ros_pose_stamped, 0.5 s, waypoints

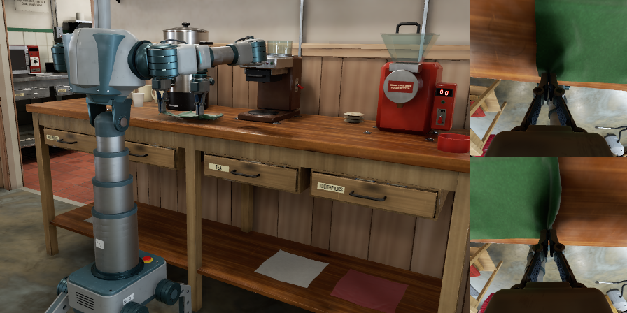R 438 -78 951, 0 0 -100, 8 -100 0, 2. L 424 117 951, 0 0 -100, 7 -100 0, 1. Base. Camera -1061 -1145 1226, 83 49 -25, 51 -86 1
right_pose: {position: {x: 0.4380, y: -0.0781, z: 0.9508}, orientation: {x: -0.999, y: -0.039, z: -0.002, w: 0.001}}
right_gripper: {position: 0.0018}
left_pose: {position: {x: 0.4239, y: 0.1172, z: 0.9513}, orientation: {x: 0.999, y: 0.037, z: 0.000, w: 0.000}}
left_gripper: {position: 0.0005}
base: {forward: 0.0000, left: 0.0000, turn_left: 0.000}

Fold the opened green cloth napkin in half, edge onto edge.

right_pose: {position: {x: 0.4421, y: -0.0781, z: 0.9604}, orientation: {x: -0.999, y: -0.034, z: 0.000, w: 0.000}}
right_gripper: {position: 0.0020}
left_pose: {position: {x: 0.4288, y: 0.1171, z: 0.9603}, orientation: {x: 0.999, y: 0.037, z: -0.002, w: -0.002}}
left_gripper: {position: 0.0024}
base: {forward: 0.0003, left: -0.0001, turn_left: 0.000}
